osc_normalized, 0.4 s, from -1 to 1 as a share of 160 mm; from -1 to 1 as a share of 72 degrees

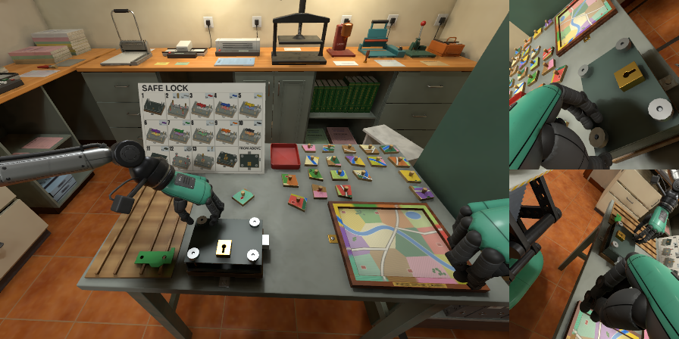R 295 -262 1003, 0 0 -100, -3 100 0, 0, tips 15 59 118, 22 44 123, 5 40 120, -10 43 58, -21 41 52. L 437 178 877, 0 0 -100, -20 98 0, 37, tips 15 -21 124, 24 -73 125, 6 -73 125, -10 -40 66, -22 -39 59. Base. Head 6 34. Camera 142 10 1306, 75 9 -65, 11 -99 -1

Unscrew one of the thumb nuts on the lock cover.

[0.000, 0.000, 0.000, 0.000, 0.000, 0.000, 1.00, -0.001, 0.015, -0.006, -0.001, -0.011, -0.007, 0.000, -0.007, -0.001, 0.000, 0.000, 0.000, 0.000, 0.000, 0.000, 0.003, 0.005, 0.001, 0.002, 0.002, -0.623, 0.22, 0.000, 0.000, 0.000, 0.000, 0.000, 0.000, 0.000, 0.000, 0.000, 0.000, 0.000, 0.000, 0.000, 0.000, 0.000, 0.000, 0.000, 0.000, 0.000, 0.000]
